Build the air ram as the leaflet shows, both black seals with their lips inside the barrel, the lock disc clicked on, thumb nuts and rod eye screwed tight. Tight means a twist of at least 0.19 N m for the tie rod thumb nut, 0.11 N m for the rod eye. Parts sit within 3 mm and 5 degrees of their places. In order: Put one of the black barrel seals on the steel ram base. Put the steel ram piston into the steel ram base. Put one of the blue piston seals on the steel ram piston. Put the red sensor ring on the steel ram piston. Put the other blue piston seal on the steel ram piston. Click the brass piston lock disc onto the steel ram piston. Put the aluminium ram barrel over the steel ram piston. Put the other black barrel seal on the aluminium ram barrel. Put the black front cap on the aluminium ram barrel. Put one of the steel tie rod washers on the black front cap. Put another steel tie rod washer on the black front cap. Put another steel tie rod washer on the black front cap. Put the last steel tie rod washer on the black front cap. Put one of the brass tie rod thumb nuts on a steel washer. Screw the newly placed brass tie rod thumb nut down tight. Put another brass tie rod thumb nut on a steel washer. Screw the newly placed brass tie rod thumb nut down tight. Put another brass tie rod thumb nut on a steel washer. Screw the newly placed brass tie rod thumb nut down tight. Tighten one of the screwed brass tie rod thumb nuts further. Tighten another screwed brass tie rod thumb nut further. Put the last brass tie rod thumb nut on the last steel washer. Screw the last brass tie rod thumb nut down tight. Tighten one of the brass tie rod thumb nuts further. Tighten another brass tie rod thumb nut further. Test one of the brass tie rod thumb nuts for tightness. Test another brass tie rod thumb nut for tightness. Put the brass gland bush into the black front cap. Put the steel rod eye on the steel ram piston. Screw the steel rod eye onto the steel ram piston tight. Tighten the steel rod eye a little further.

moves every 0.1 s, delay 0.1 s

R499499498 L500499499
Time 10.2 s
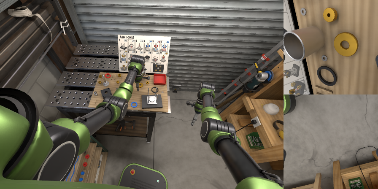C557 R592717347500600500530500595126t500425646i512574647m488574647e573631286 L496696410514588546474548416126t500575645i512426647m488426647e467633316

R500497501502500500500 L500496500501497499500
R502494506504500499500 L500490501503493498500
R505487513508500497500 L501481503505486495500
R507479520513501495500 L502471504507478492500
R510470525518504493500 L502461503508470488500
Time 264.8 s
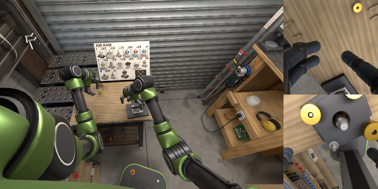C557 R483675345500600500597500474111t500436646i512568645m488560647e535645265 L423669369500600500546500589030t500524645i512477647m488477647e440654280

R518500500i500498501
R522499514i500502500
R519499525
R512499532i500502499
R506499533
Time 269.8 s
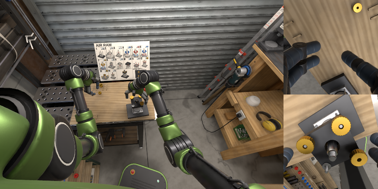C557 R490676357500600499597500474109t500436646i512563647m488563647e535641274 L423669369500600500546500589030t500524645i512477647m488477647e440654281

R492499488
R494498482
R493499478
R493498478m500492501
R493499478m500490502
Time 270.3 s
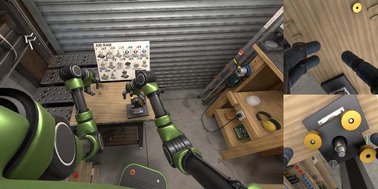C557 R486675353500600500597500474113t500436646i512563647m488570645e534642271 L423669368500600500546500589030t500524645i512477647m488477647e440654280

R492499479m500491502
R490499479m500497501
R492499481i500490503m500501500
R496499484i500489503m500502499
R508499492i500490502m500502499
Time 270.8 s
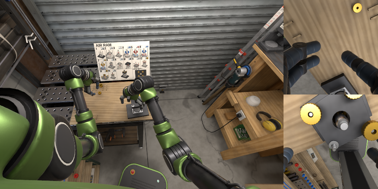C557 R483675345500600500597500474111t500436646i512568645m488561647e535646265 L423669369500600500546500589030t500524645i512477647m488477647e440654281

R518500500i500498501
R522499514i500502500m500501500
R519499524
R512499532i500502499
R506499533
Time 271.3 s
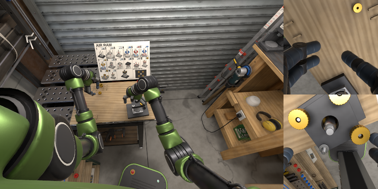C557 R489675348500600500596500474109t500436646i512562647m488563646e537646266 L424669369500600500546500589030t500524645i512477647m488477647e440654281

R497499525
R490498513
R489499499
R493499488
R494499482
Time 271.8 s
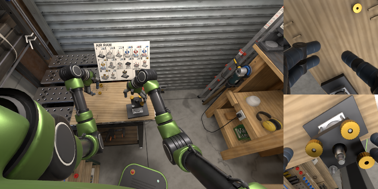C557 R488675357500600500597500474111t500436646i512563646m488566646e535641273 L424669368500600500546500589030t500524645i512477647m488477647e441654280

R493499479m500494501
R493498478m500492502
R494499478m500490503
R492499479m500490503
R490499479i500494502m500496501
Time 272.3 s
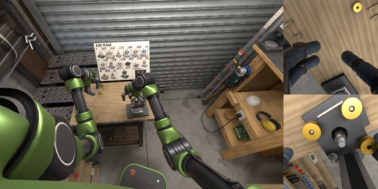C557 R485675350500600500597500475113t500436646i512569645m488564646e535644269 L423669369500600500546500589030t500524645i512477647m488477647e440654280

R492499480i500490503m500501500
R496499483i500488503m500503499
R508499492i500490502
R518500501i500498500
R522499514i500502500
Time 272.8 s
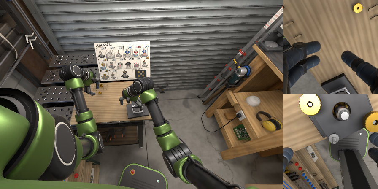C557 R484675343500600500597500474108t500436646i512560647m488562647e536646264 L424669369500600500546500589030t500524645i512477647m488477647e441654281

R519499524
R512499532i500502500
R506499533
R497499525
R490499513
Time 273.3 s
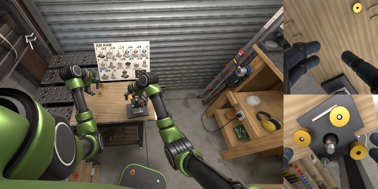C557 R490675354500600499597500474109t500436646i512562647m488563647e536643271 L423669369500600500546500589030t500524645i512477647m488477647e440654281

R489499498
R493499488
R494498482
R493499479m500494502
R493498478m500492502
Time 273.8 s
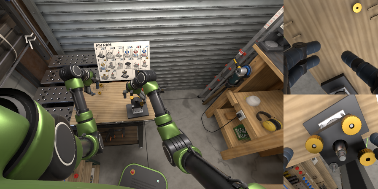C557 R487676354500600500597500475112t500436646i512562647m488569645e535642272 L423669368500600500546500589030t500524645i512477647m488477647e440654280

R494499478m500490503
R492499479i500499500m500490502
R490499479i500494501m500496501
R491499480i500490502m500501500
R496499483i500488503
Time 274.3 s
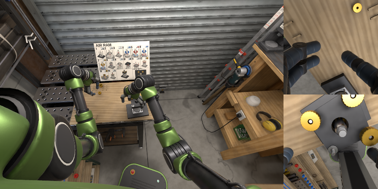C557 R484675347500600500597500474112t500436646i512571645m488560647e535645266 L423669369500600500546500589030t500524645i512477647m488477647e440654280

R508499492i500490502m500502499
R519500501i500498501
R522499514i500502500
R518499522m500501500
R511499519i500502499
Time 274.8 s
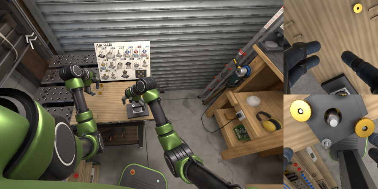C557 R487675345500600500597500474108t500436646i512561647m488562647e537646265 L424669369500600500546500589030t500524645i512477647m488477647e441654281

hold
hold
hold
hold
hold
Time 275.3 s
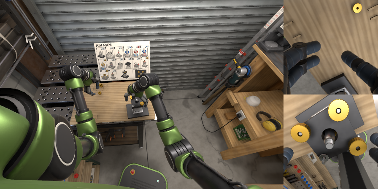C557 R490675350500600500597500474110t500436646i512563646m488563647e537645268 L424669369500600500546500589030t500524645i512477647m488477647e441654280

R502499512
R502499523
R497499523
R490499514
R489499499
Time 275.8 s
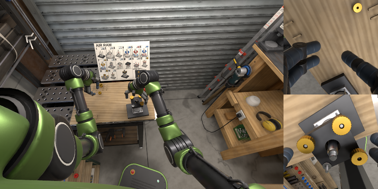C557 R490675356500600499597500474110t500436646i512563646m488563647e536642273 L424669369500600500546500589030t500524645i512477647m488477647e440654281

R492499488
R494498481
R493499478m500495501
R493498478m500492502
R494499479m500490502
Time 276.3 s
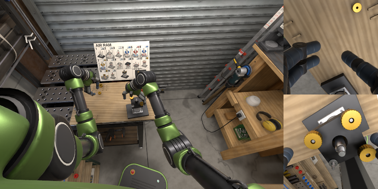C557 R486675353500600500597500474113t500436646i512563646m488570645e534642271 L423669368500600500546500589030t500524645i512477647m488477647e440654280

R492499479m500490502
R490499479i500493502m500496501
R491499480i500490503m500501500
R496499483i500488504m500503500
R508499492i500490503
